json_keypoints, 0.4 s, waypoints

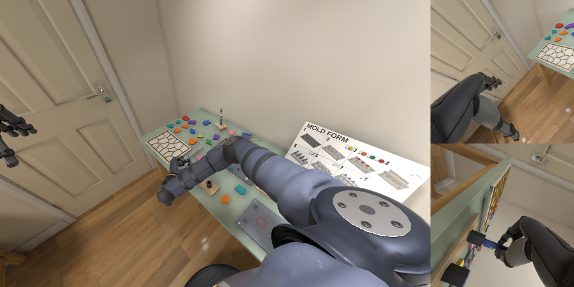R 593 -164 85, 28 -91 -31, 96 27 5, 1, tips 15 35 124, 16 57 125, 6 45 63, -10 42 56, -22 42 51. L 549 217 439, 0 0 -100, -100 0 0, 96, tips 15 12 123, 21 -106 124, 4 -106 125, -13 -107 122, -28 -104 102. Base. Head -31 44. Camera 121 -42 664, 62 -37 -69, -51 -86 0
{"right": {"points": [559.9, -54.9, 122.2, 583.0, -166.9, 84.5, 602.8, -161.2, 85.4], "thumb": [14.9, 35.4, 124.0], "index": [16.1, 57.0, 125.4], "middle": [6.5, 45.0, 63.0], "ring": [-10.4, 42.0, 56.1], "little": [-22.0, 41.9, 50.8]}, "left": {"points": [549.0, 216.8, 558.7, 490.9, 216.7, 438.8, 606.9, 216.8, 438.6], "thumb": [15.1, 12.0, 123.1], "index": [21.1, -105.7, 124.2], "middle": [4.0, -106.2, 125.3], "ring": [-12.6, -106.9, 121.5], "little": [-28.1, -104.4, 102.2]}, "base": [0.0, 0.0, 0.000], "head": [-0.538, 0.759]}

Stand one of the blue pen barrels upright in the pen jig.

{"right": {"points": [560.2, -54.9, 111.2, 583.6, -166.8, 73.5, 602.8, -161.3, 74.4], "thumb": [16.1, 47.8, 119.4], "index": [18.1, 45.3, 120.7], "ring": [-10.6, 42.2, 56.0], "little": [-21.3, 41.0, 51.3]}, "left": {"points": [548.8, 216.5, 558.8, 490.7, 216.4, 438.9, 606.7, 216.5, 438.8]}, "head": [-0.535, 0.760]}
